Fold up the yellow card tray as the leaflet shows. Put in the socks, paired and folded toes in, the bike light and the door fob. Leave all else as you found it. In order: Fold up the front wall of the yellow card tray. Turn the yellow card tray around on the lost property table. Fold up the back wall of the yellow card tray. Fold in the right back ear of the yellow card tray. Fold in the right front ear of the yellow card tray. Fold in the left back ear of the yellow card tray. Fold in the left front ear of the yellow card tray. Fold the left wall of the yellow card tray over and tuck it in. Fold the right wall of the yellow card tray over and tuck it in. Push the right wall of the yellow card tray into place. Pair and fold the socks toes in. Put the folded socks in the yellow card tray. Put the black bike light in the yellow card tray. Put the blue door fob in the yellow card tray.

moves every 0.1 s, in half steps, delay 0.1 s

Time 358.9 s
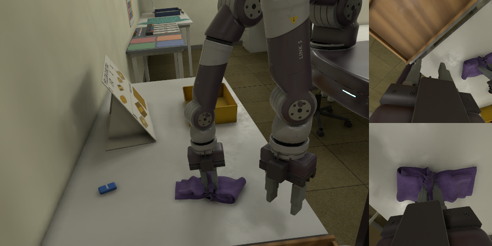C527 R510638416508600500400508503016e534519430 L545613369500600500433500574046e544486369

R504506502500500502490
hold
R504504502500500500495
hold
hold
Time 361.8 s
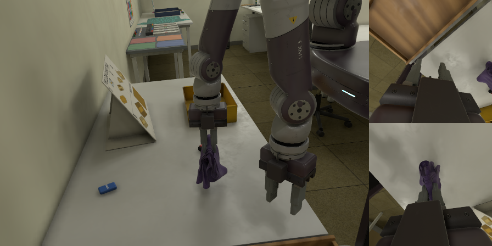C527 R511607420500600500401500510014e543490435 L545613369500600500433500574046e544486369

R504484504
R502492502
hold
R502498502500502500500
hold
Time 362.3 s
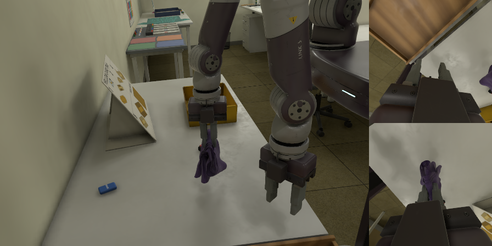C527 R511605420500600500401500511014e544488436 L545613369500600500433500574046e544486369

R502500500
hold
hold
hold
hold
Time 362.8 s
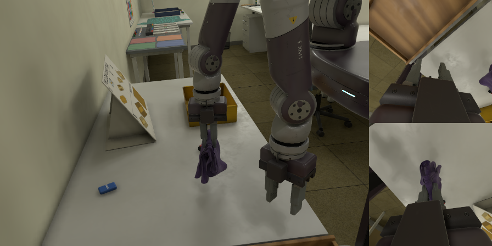C527 R511605420500600500401500512014e544488436 L545613369500600500433500574046e544486369

hold
hold
hold
hold
hold
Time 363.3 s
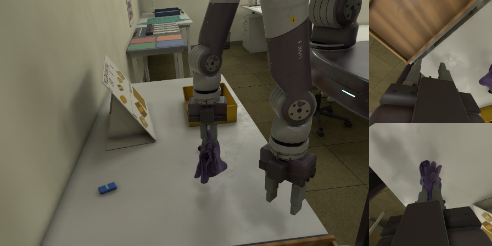C527 R511605420500600500401500512014e544488436 L545613369500600500433500574046e544486369

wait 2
R504490516500506502500
R503480532500512502500
R503476542500514500500
R503476546500514498500
R503474550500516500500
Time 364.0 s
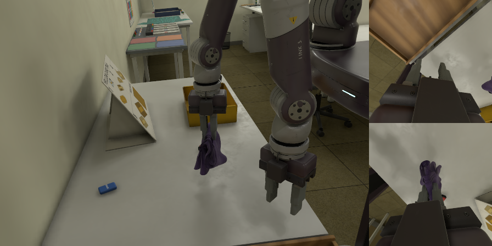C527 R511601428500600500402500520014e545484441 L545613369500600500433500574046e544486369

R505474556502518500500
R504474560502520500500
R504474562500522500500
R504478564500524500500
R506480566502524500500
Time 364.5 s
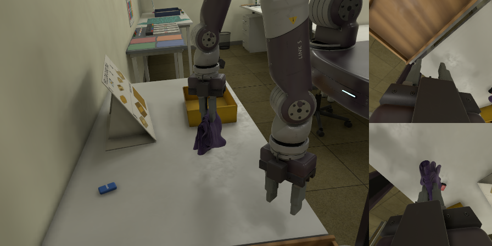C527 R512595444500600499407500538014e547478452 L545613369500600500433500574046e544486369

R508480568504526500500
R510478570504530500500
R510480574504534500500
R510482578504534502500
R510482580504534502500
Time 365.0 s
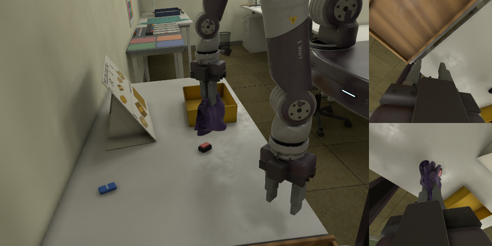C527 R514590462499600502421498561014e551473462 L545613369500600500433500574046e544486369

R512482582506536500500
R510484584506536500500
R508488588506536500500
R508490590506536502500
R508490592508536504500
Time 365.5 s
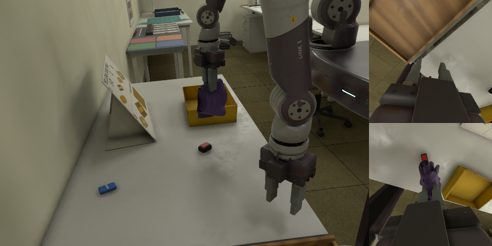C527 R517587485499600505444495582014e554471474 L545613369500600500433500574046e544486369

R508492592510534504500
R508494594510534504500
R508496594510536504500
R508500594510534504500
R506502592512530504500
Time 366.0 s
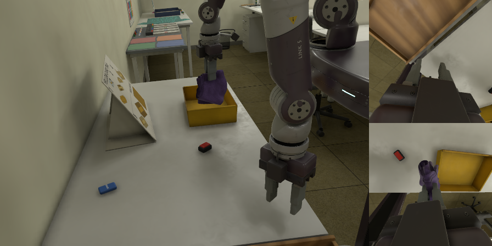C527 R519586509498599512471488595013e556472485 L545613369500600500433500574046e544486369

R502502590514526504500
R500504588516522504500
R498506586518518504500
R496510584520516505500
R494512582518514504500
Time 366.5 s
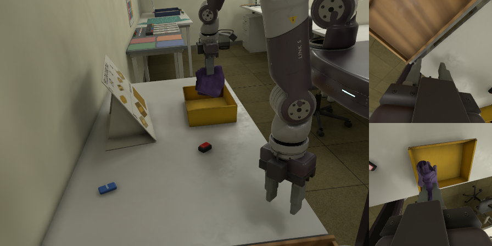C527 R519588532499597525490475596013e556477494 L545613369500600500433500574046e544486369

R494516578516508504500
R494516572516504504500
R496520568516502502500
R496524564514502502500
R495530556512500502500
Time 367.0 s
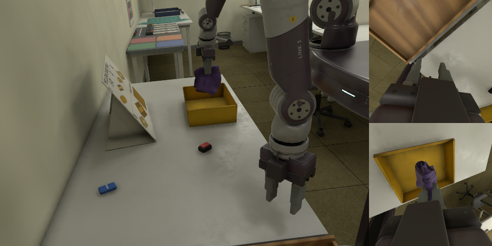C527 R518594551498593536495464593013e554486502 L545613369500600500433500574046e544486369

R493532550512500502500
R495534540
R497534534506500502500
R497534528
R497532522504500500500
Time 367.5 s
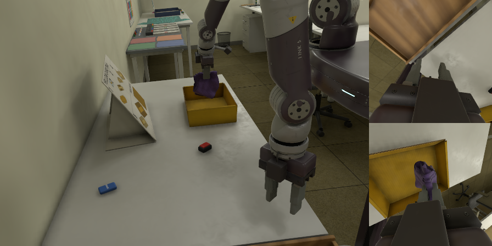C527 R517604561498591541495459591013e552497508 L545613369500600500433500574046e544486369

R500520514
hold
hold
hold
hold
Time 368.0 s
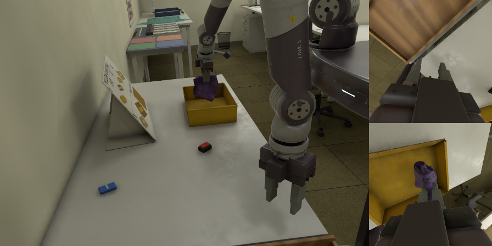C527 R517607563498591542495458591013e551500510 L545613369500600500433500574046e544486369

hold
R500496496
hold
hold
hold
R502498500502500502500
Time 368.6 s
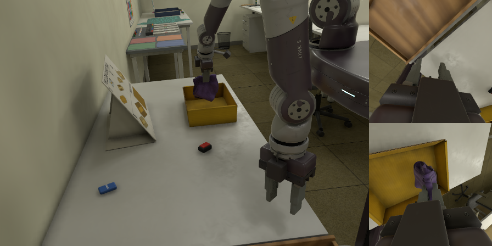C527 R517606563498591542495458591013e551500509 L545613369500600500433500574046e544486369

hold
hold
R502496498500500500500
hold
hold
